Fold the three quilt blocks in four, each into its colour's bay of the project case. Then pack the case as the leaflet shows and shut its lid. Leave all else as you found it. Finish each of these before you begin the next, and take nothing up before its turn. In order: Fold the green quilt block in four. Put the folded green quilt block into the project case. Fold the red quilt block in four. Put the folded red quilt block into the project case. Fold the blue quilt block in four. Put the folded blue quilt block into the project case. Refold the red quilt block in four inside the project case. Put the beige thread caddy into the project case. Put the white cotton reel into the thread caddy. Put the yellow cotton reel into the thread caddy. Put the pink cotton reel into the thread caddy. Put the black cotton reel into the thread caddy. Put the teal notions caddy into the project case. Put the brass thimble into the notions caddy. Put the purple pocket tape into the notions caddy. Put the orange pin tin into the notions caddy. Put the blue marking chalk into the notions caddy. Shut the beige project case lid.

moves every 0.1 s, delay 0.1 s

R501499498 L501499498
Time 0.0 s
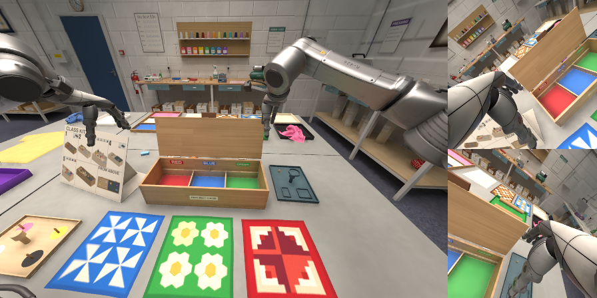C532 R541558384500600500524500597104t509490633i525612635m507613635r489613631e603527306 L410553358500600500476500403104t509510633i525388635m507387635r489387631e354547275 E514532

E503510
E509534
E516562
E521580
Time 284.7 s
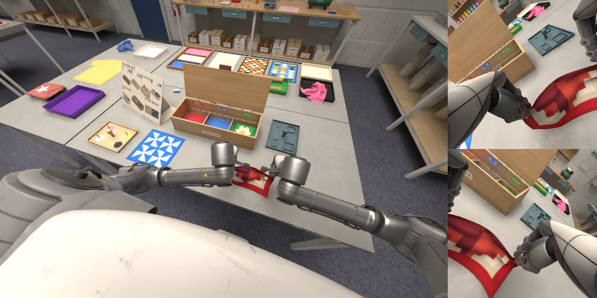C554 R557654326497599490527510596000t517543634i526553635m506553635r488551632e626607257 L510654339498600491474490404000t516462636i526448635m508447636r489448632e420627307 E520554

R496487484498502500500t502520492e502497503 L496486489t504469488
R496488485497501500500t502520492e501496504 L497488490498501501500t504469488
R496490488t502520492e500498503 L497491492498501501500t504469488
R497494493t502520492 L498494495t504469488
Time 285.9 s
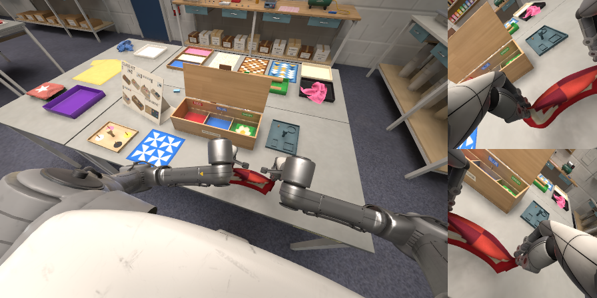C554 R555647319496599486529514595000t517543634i526553635m506553635r488551632e626606257 L508648334496599487471486405000t516462636i526448635m508447636r489448632e421626308 E520554

Rt502520492 Lt504470488
Rt502520492 Lt504470488
Rt502520492 Lt504470488
Rt502520492 Lt504470488
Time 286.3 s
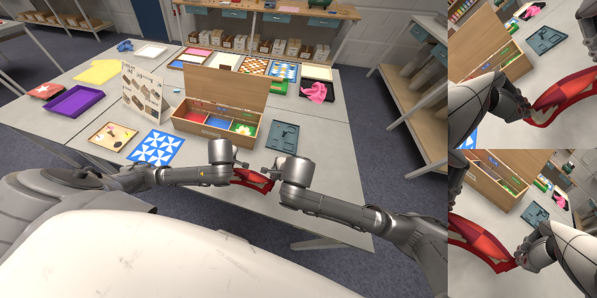C554 R555647319496599486529514595000t517543634i526553635m506553635r488551632e626606257 L508648334496599487471486405000t516462636i526448635m508447636r489448632e421626308 E520554

Rt502520492 Lt504470488
Rt502520492 Lt504470488
Rt502520492 Lt504470488
Rt502520492 Lt504470488
Rt502520492 Lt504470488
Rt502520492 Lt504470488
Rt502520492 Lt504470488
Rt502520492 Lt504470488
Rt502520492 Lt504470488
R500500498t502520492 L500500498t504470488
R500503495499500500500t502520492 L498503496499500500500t504470488
R500507493t502520492 L496507494498500500500t504470488
R501511496499500501500t502520492 L497511497t504470488
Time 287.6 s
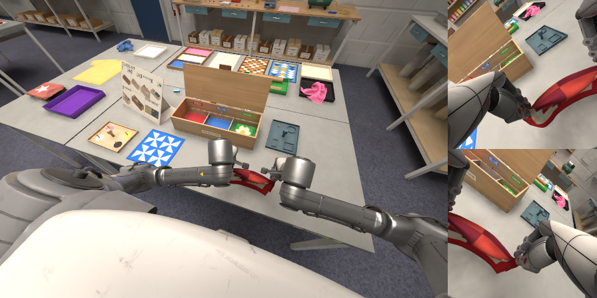C554 R555648319496599486529515594000t517543634i526553635m506553635r488551632e626606257 L508648333496599487471486405000t516462636i526448635m508447636r489448632e421627308 E520554

R502514501498500501500t502520492 L499514501498500500500t504470488
R503515505t502520492 L501515505498500501500t504470488
R503515508498500500500t502520492 L502515508498500501500t504470488e500497504
R503514510498500501500t502520492 L503514510498500500500t504470488
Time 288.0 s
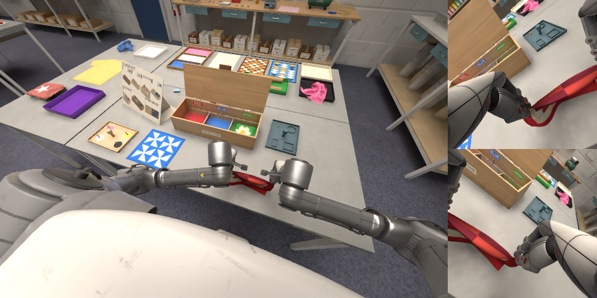C554 R556654319495599483529517594000t517543634i526553635m506553635r488551632e626608255 L508654334495598483472483406000t516462636i526448635m508447636r489448632e419627306 E520554

R503512511498500501500t502520492 L503513511498500500500t504470488
R503512511498500501500t502520492 L503512512498500500500t504470488
R504511511498500501500t502520492 L504511512498500500500t504470488
R504512512498500501500t502520492 L504511512498500501500t504470488
